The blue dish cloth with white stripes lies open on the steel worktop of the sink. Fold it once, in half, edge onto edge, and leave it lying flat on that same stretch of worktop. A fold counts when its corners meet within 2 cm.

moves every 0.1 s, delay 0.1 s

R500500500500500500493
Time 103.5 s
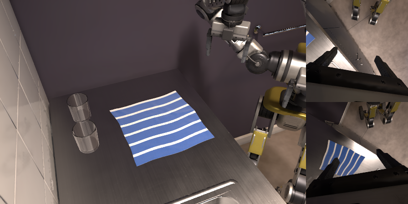C540 R560619444500600500591500458110e553598507 L611634391500600500591500459110e672610368

R489505499499502501500e501502504
R472513499498506502486e500506508
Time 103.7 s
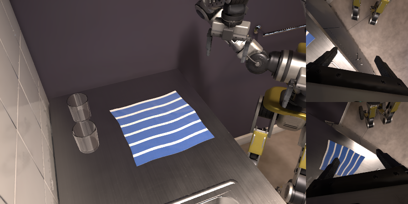C540 R559619443500600500591500458103e553598507 L611634391500600500591500459110e672610368

R458520498497508503500e497511509
R452523498497509503492e497511509
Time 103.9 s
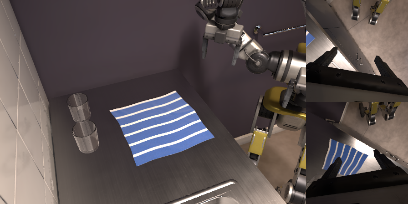C540 R549624443498600498588501452094e552601509 L611634391500600500591500459110e672610368

R449524498496510504500e494514506
R449523498496510504492e489518503
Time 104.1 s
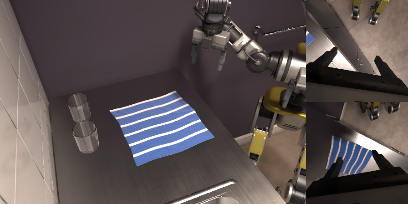C540 R541628443496600496585501447086e552602510 L611634391500600500591500459110e672610368

R449524497496510504500e487520500
R449524497496510504492
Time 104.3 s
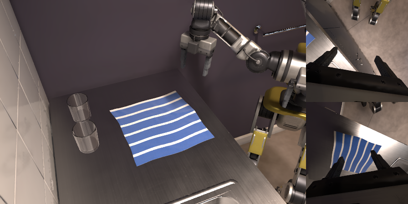C540 R531633443493600493581502441078e550606511 L611634391500600500591500459110e672610368

R449524498496510504500
R449523498497510505492
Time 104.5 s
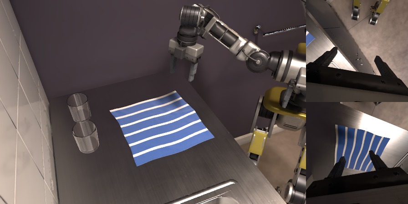C540 R520638443490599491576502435070e547610511 L611634391500600500591500459110e672610368

R448524498497510505500
R448524498496510504491
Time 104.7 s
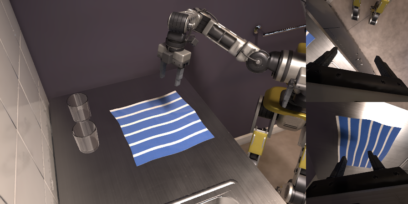C540 R509643442486599490571503430062e545613510 L611634391500600500591500459110e672610368

R449524498496510504500
R449523498496510504492
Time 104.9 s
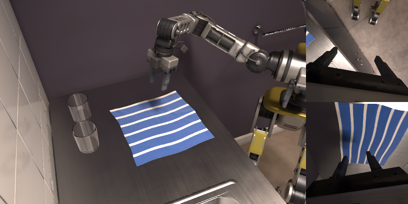C540 R498648442483598488566502425053e542616508 L611634391500600500591500459110e672610368

R449523497496510504500
R448523497497510505492
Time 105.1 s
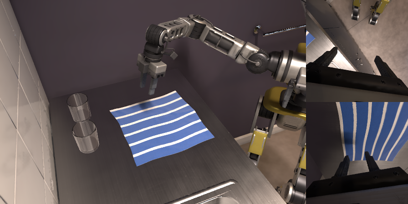C540 R487653442480597487560502420045e540619506 L611634391500600500591500459110e672610368

R448524498497510505500
R448523498496510504495
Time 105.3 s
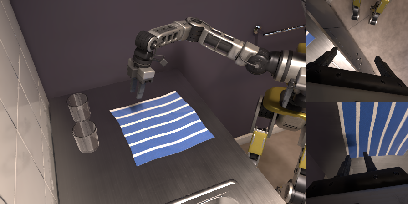C540 R476658442476596487554502416037e538620502 L611634391500600500591500459110e672610368

R453521498496510504500
R460517498497508504500
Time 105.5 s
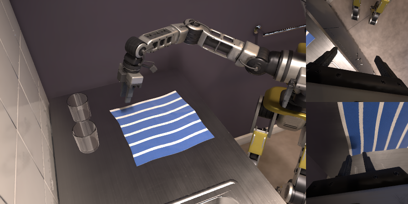C540 R465663442473595486548501412032e536620497 L611634391500600500591500459110e672610368

R473511498497505503500
R487504498
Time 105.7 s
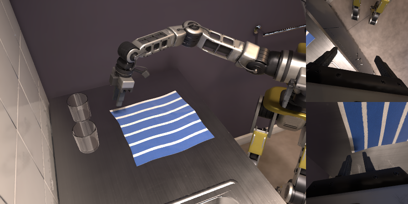C540 R458667442470594486543501410032e534619491 L611634391500600500591500459110e672610368

hold
R500499499
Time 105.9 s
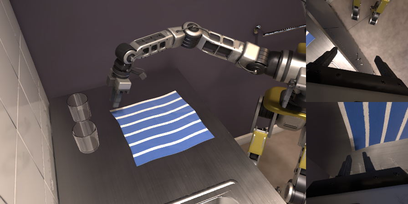C540 R456667442469594486542500409032e534619489 L611634391500600500591500459110e672610368

hold
R499505501
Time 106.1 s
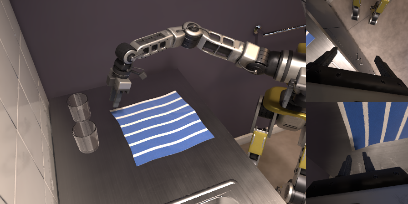C540 R456667442469594485542500409032e534619489 L611634391500600500591500459110e672610368

R497512502
R497517502
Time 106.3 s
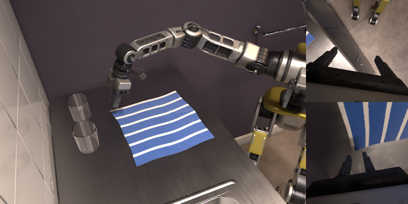C540 R456668442469594485542500409032e534620489 L611634391500600500591500459110e672610368

R497517502
R498515502
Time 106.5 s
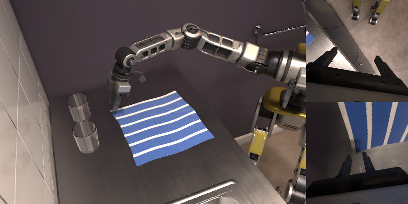C540 R455672442469594485542500409032e533621489 L611634391500600500591500459110e672610368

R498513501
R499510500
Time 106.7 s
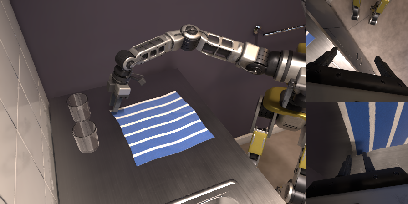C540 R455675443469594485542500409032e533622489 L611634391500600500591500459110e672610368

R500508500
R500505500
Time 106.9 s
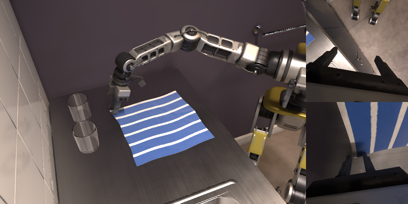C540 R455677443469594485542500409032e533623489 L611634391500600500591500459110e672610368

hold
hold
R500502499500500500493
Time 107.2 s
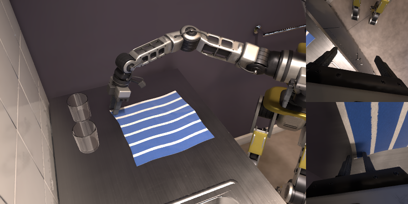C540 R455678443469594485542500409032e533624489 L611634391500600500591500459110e672610368

R501502498500500500487
R502502497
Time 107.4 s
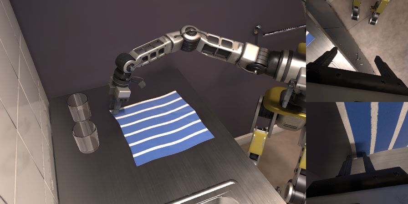C540 R455678442469594485542500409025e533624489 L611634391500600500591500459110e672610368

R502502497501500500490
R502502497501500500490
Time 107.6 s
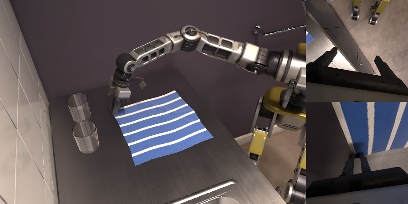C540 R455678442469594485542499409019e533623489 L611634391500600500591500459110e672610368

R502502497500500500495
R502502496
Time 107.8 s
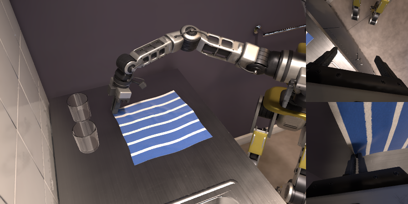C540 R455678441469594485542500409008e533623489 L611634391500600500591500459110e672610368

R502502496
R502502497
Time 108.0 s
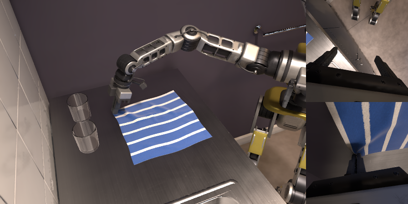C540 R456678440468594485542500409003e533623489 L611634391500600500591500459110e672610368

R501501498
R503497496501500499490
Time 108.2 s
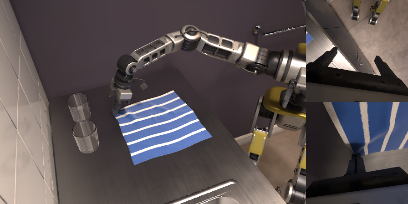C540 R456678440468594485542500409003e533623489 L611634391500600500591500459110e672610368

R507490492
R512480487
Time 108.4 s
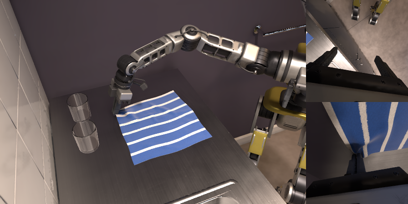C540 R457678439469594486542500409002e533622488 L611634391500600500591500459110e672610368

R516473483
R519469481
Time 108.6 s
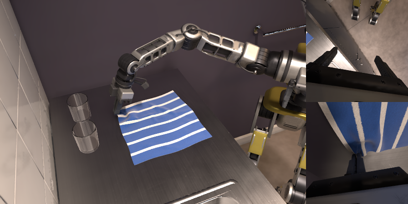C540 R459674436469594486542500409002e533620488 L611634391500600500591500459110e672610368

R520467479
R520467479
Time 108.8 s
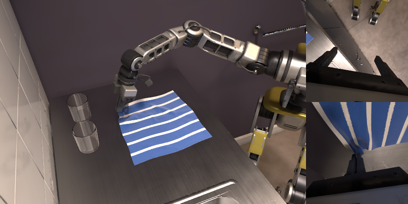C540 R463667432469594486542500409002e534616487 L611634391500600500591500459110e672610368

R520467479
R519468478
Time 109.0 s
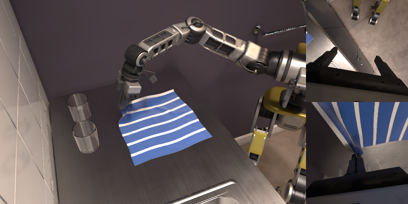C540 R467660427469594486542500409002e536612485 L611634391500600500591500459110e672610368

R519470477
R518480471
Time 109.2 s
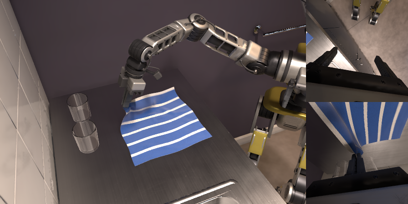C540 R471653423469594486542500409002e537608483 L611634391500600500591500459110e672610368

R517491465
R514504461
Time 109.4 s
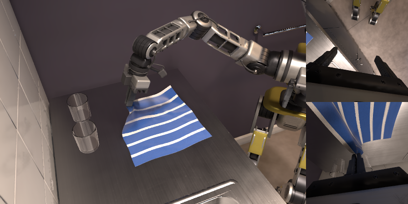C540 R475648417469594486542500409002e539604479 L611634391500600500591500459110e672610368

R511512461
R510517461
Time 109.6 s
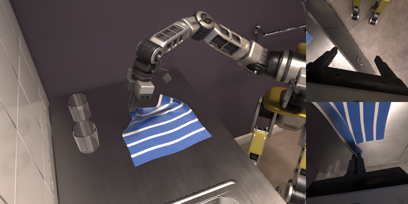C540 R478648408469594486542500409002e540603472 L611634391500600500591500459110e672610368

R509518463
R508517468
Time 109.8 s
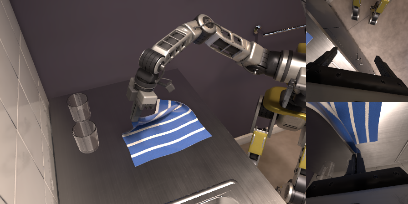C540 R480652400469594486542500409002e540603465 L611634391500600500591500459110e672610368

R506514474
R503508486
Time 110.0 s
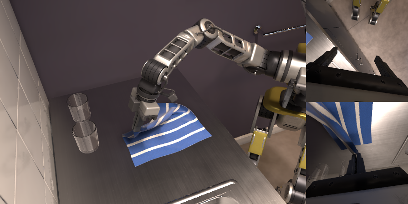C540 R482656393469594486542500409002e541604459 L611634391500600500591500459110e672610368

R501502495
hold
